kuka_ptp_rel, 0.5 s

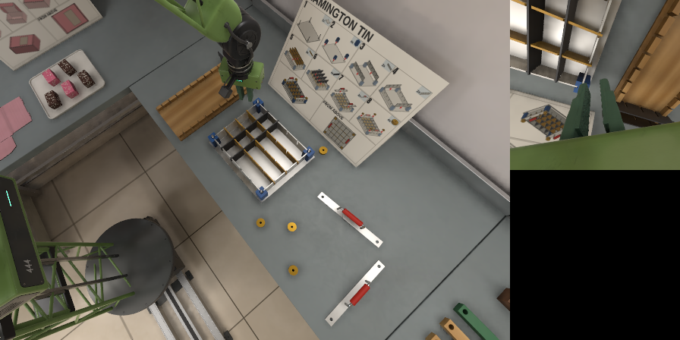R joints -3 49 99 0 32 -37, 893 43 941, 0 0 -100, -65 76 0, 17. Torso joints 755. Base. Camera 707 -361 1556, 12 30 -95, 83 -56 -7

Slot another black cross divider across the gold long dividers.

PTP_REL {A1 -3.69, A2 0.93, A3 -2.67, A4 -0.10, A5 1.57, A6 -13.83}
